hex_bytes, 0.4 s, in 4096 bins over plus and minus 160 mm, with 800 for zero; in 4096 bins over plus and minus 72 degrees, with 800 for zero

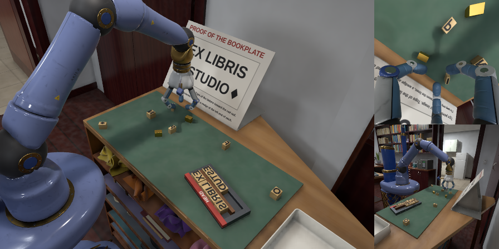R -3 579 837, 0 100 -1, -85 0 53, 40, tips 0 -28 133, 24 14 132, -24 14 133. Base. Camera 642, 2 62 78, 100 -4 0

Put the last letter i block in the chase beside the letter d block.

66F9C989B8098005EEB7E800800800800800800800800800800800800
